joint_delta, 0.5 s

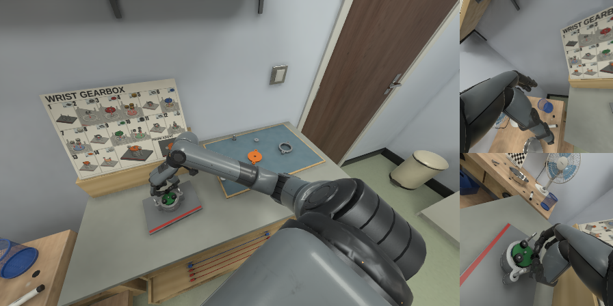R joints 23 33 -28 111 64 -76 -31, 520 -62 68, 2 7 -100, 23 97 8, 3, tips 18 32 108, 25 57 109, 6 45 64, -14 43 57. L joints 89 87 -48 111 -96 103 -115, 480 218 432, 0 0 -100, -92 -40 0, 96, tips 17 13 122, 29 -106 123, 6 -107 125, -18 -107 121. Torso joints 725. Base. Head -38 45. Camera 114 -50 602, 55 -44 -71, -62 -78 0

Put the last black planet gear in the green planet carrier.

R500497495502495501505497t502510496i499491495m500500500r500500500 L500500500499500500499500 B500500500
